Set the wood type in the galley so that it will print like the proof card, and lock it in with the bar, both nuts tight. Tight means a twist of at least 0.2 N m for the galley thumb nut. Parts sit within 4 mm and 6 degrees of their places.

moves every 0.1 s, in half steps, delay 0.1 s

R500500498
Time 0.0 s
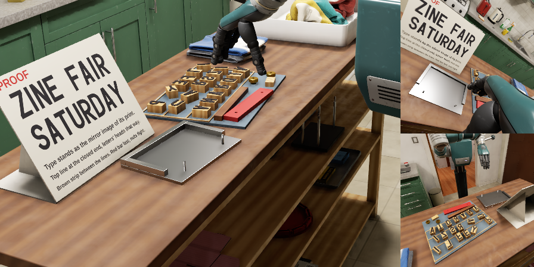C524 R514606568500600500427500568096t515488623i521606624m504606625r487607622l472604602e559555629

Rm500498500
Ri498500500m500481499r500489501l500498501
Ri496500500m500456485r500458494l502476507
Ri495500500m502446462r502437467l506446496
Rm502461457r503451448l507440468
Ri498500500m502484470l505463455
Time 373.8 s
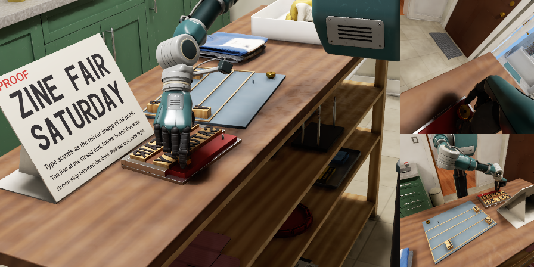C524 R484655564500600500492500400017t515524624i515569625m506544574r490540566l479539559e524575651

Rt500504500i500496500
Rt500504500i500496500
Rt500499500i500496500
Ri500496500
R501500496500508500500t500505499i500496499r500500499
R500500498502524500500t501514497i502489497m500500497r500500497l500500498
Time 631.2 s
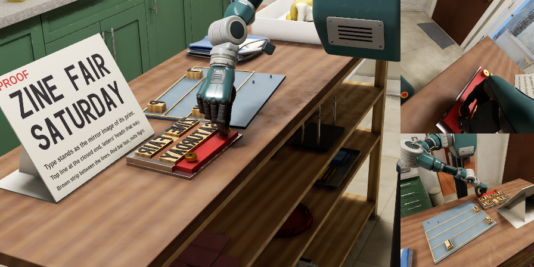C524 R506656601500600500464500407010t515529624i516563624m507545563r490543556l478542551e557566678

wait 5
R501496496
hold
hold
R503496497500516500500e511502505
R503496497500530500500
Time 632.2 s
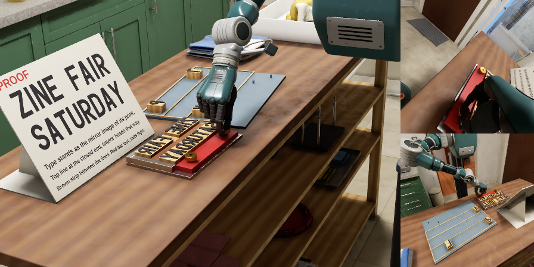C524 R506655601500600500458500409010t515528624i516563624m507545563r490543556l478542551e557566679

R503496497500538500500
R503496497500538500500
R503496497500538500500
R503496497502536500500
R503496497502524500500
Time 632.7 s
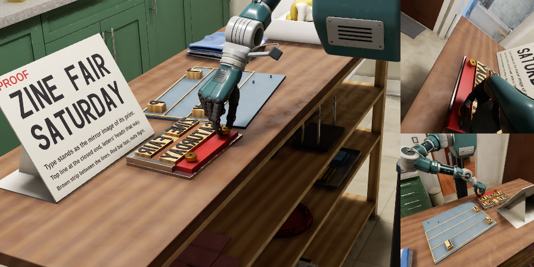C524 R506655601500600500431500427010t514529624i516563625m507545563r490543556l478542551e566575680

hold
hold
hold
R503496497500512500500
R503496497500524500500t505518494
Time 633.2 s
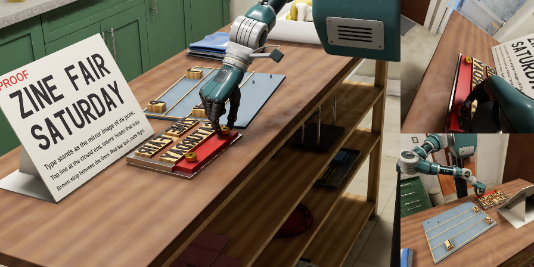C524 R506655601500600500426500432010t514529624i516563625m507545563r490543556l478542551e567578680

R503496497500530500500
R501496496500530500500
R501496496500530500500
R503496497500528500500
R503496497500518500500
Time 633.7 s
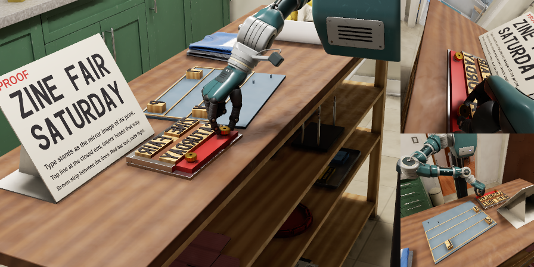C524 R506655601500600499412500453010t515529624i516563625m507545563r490543556l478542551e571586679

hold
hold
R503496495502502500500t502513496i502487496
Rt501505499i501496499
R501496496500496500500t500499500i500501500
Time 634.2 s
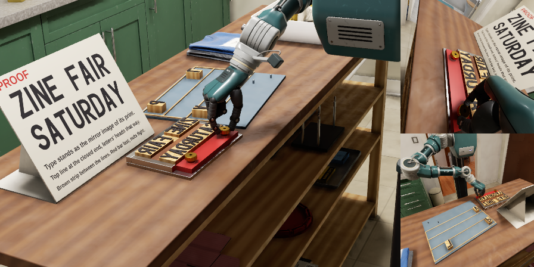C524 R506655601500600500410500457011t515529624i516564625m507545563r490543556l478542551e572587679

R501498496500486500500i500501500
R501498496500474500500t501498500i500501500e488468508
R500500498500466500500t500498500i500502500
R500500500500460500500t500497500i500502500
R500500498500458498500i500501500m500500501
